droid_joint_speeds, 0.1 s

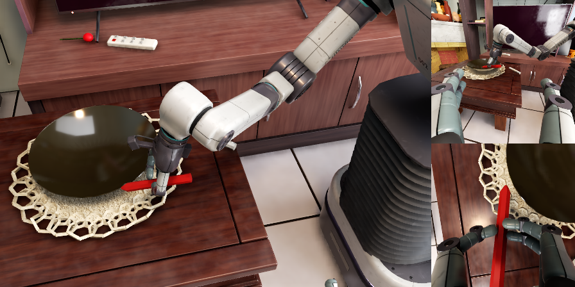R joints 72 -4 -42 79 8 -100 136, 795 -28 117, 34 -8 -94, -8 -100 5, 10, tips 0 -18 130, 12 7 129, -12 12 131. L joints 34 38 23 100 123 -93 24, 631 350 246, 19 -98 -7, -98 -19 -1, 126, tips 0 75 145, 12 -74 147, -12 -74 147. Torso joints 9. Camera 783 539 815, -15 -67 -72, -98 22 0

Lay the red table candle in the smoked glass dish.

[0.25, 0.22, 0.18, -0.38, 0.25, 0.33, -0.45, 1.00, 0.000, 0.000, 0.000, 0.000, 0.000, 0.000, 0.000, 0.000, 0.000, 0.00, 0.00, 0.00, 0.00, 0.00, 0.00, 0.00, 0.00, 0.000, 0.000, 0.000, 0.000, 0.000, 0.000, 0.000, 0.000, 0.000, 0.001]
